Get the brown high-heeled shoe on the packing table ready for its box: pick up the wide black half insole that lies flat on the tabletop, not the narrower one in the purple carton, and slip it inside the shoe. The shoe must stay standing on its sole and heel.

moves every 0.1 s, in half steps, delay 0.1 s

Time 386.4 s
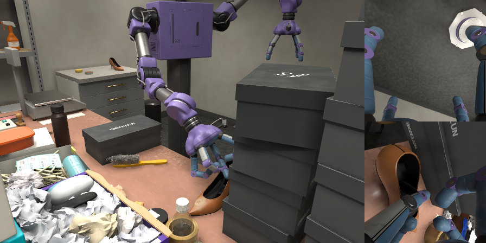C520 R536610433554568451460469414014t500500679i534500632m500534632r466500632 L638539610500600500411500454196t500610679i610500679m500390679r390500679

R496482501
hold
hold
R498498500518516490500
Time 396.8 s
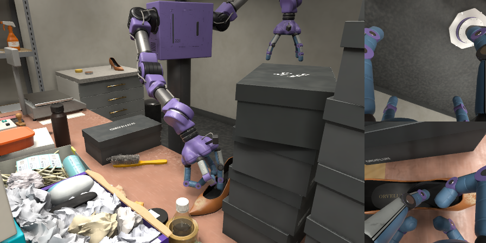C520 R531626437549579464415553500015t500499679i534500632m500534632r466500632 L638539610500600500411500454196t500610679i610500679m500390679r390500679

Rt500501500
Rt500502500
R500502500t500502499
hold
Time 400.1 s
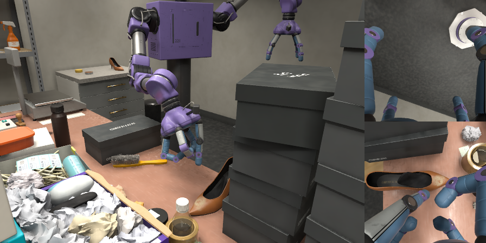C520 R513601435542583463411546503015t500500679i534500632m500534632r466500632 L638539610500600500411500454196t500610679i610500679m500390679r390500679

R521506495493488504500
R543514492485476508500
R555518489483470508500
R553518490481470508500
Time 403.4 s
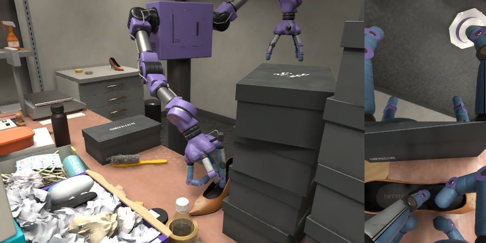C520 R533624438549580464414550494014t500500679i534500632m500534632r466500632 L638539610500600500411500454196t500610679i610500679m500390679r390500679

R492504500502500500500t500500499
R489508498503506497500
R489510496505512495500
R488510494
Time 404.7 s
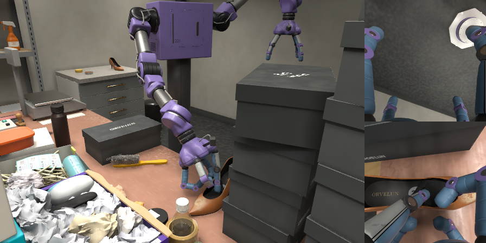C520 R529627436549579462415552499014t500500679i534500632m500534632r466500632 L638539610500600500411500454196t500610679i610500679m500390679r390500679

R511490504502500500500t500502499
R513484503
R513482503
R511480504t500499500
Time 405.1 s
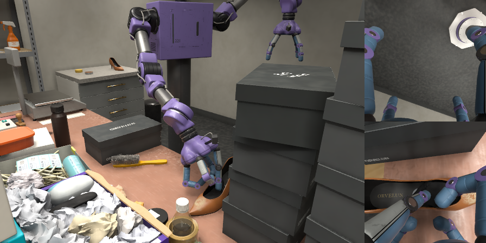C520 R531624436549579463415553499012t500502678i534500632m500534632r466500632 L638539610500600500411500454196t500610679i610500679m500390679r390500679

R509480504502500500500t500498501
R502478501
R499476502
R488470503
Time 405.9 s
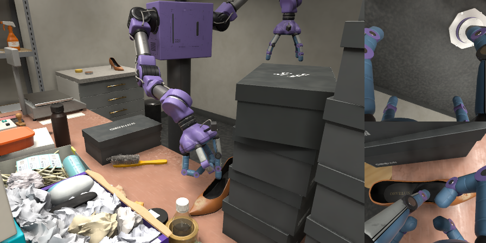C520 R530615438549579463415553500014t500500679i534500632m500534632r466500632 L638539610500600500411500454196t500610679i610500679m500390679r390500679

hold
R507508496
R515518492
R517522494499494502500
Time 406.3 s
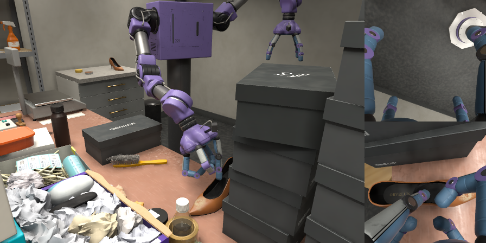C520 R531617437549579464415553500014t500500679i534500632m500534632r466500632 L638539610500600500411500454196t500610679i610500679m500390679r390500679

R514522497495490505500
R508522500495492505500
R505524503499496502500
R503524503
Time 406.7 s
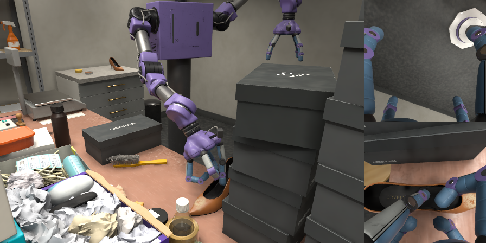C520 R533621437549580464414550494014t500500679i534500632m500534632r466500632 L638539610500600500411500454196t500610679i610500679m500390679r390500679

R501520504
R499512502
R497506503
R494496499
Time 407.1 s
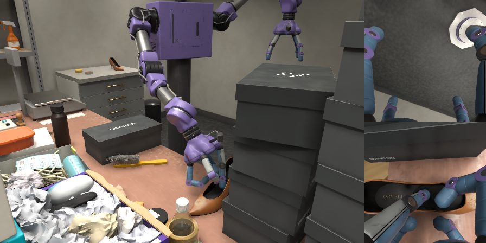C520 R533624437549580465414550494014t500500679i534500632m500534632r466500632 L638539610500600500411500454196t500610679i610500679m500390679r390500679

R493486497
R491476496501506498500
R489468496505512495500
R485464499
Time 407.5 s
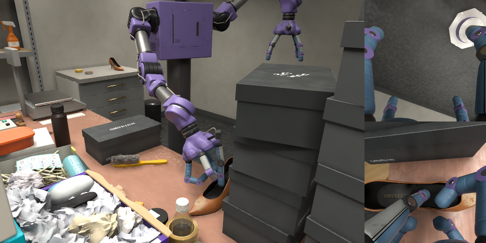C520 R531620437549579464415552499014t500500679i534500632m500534632r466500632 L638539610500600500411500454196t500610679i610500679m500390679r390500679

R486460501501502498500
R491476504
R496490501
hold
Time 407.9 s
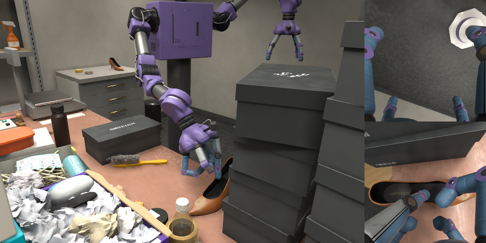C520 R529615437549579464415553500014t500500679i534500632m500534632r466500632 L638539610500600500411500454196t500610679i610500679m500390679r390500679

hold
R480470501501502504500
R457440502502504508500
R441426501502504510500
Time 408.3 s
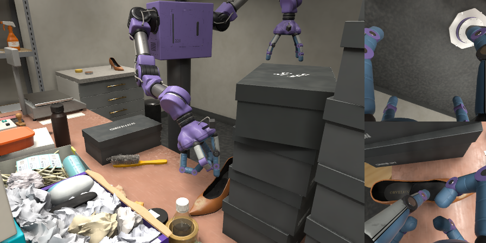C520 R525609437547580463414551501014t500500679i534500632m500534632r466500632 L638539610500600500411500454196t500610679i610500679m500390679r390500679

R437432502504502509500
R441442503504502509500
R448454508504502507500
R454462507503502505500
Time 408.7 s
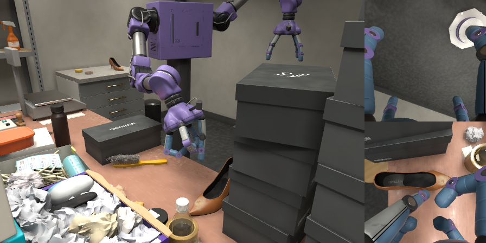C520 R513596438541584464411545504014t500500679i534500632m500534632r466500632 L638539610500600500411500454196t500610679i610500679m500390679r390500679

R456462504503500505500
R456462506503500505500
R457462508503502505500
R454462507501502506500
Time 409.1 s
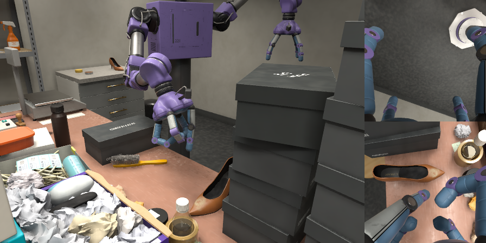C520 R503588440537586465409542505014t500500679i534500632m500534632r466500632 L638539610500600500411500454196t500610679i610500679m500390679r390500679

R458464506501500506500
R474476504503500503500
hold
R500500500
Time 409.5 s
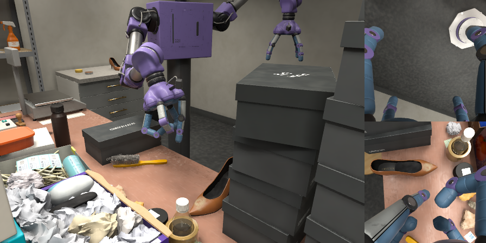C520 R497583440535587465408539506014t500500679i534500632m500534632r466500632 L638539610500600500411500454196t500610679i610500679m500390679r390500679

hold
Rt500499500i500500501m500501500
Rt500484506i505500513m500505513r496500513
Rt500448513i524500537m500524537r476500537
Rt500420508i556500546m500555546r445500546
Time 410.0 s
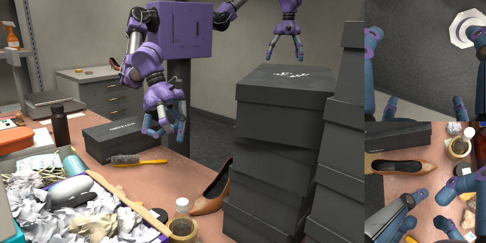C520 R497583441535587466408539506038t500482686i539500647m500539648r461500647 L638539610500600500411500454196t500610679i610500679m500390679r390500679

Rt500412495i569500532m500569532r431500532
Rt500442489m500552511
Rt500471491i526500499m500526499
Rt500488495m500509498r492500498
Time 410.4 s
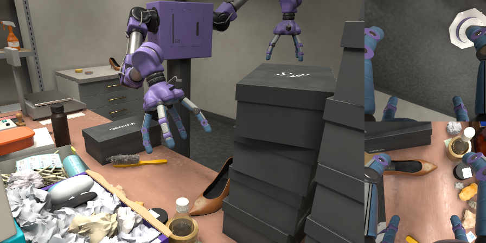C520 R497583441535587466408539506191t500396681i607500680m500606680r393500680 L638539610500600500411500454196t500610679i610500679m500390679r390500679

Rr497500499
hold
hold
hold
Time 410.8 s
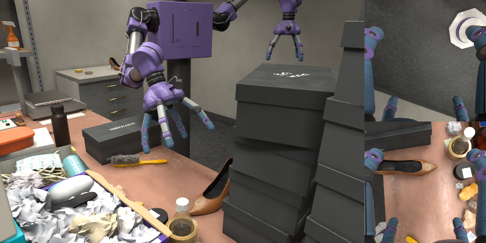C520 R497583441535587466408539506195t500390679i609500679m500610679r391500679 L638539610500600500411500454196t500610679i610500679m500390679r390500679

hold
hold
hold
hold
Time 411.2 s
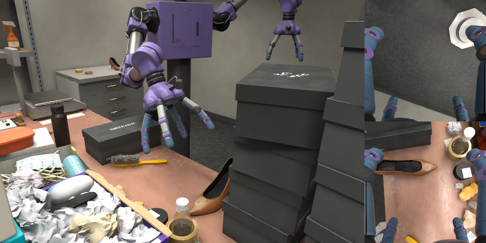C520 R497583441535587466408539506195t500390679i609500679m500610679r391500679 L638539610500600500411500454196t500610679i610500679m500390679r390500679

hold
hold
hold
hold
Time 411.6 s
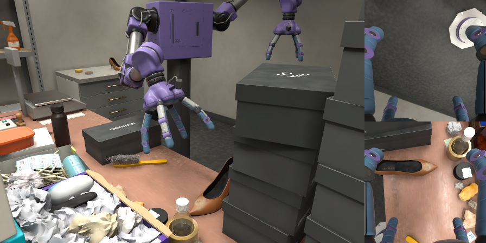C520 R497583441535587466408539506195t500390679i609500679m500610679r391500679 L638539610500600500411500454196t500610679i610500679m500390679r390500679

done
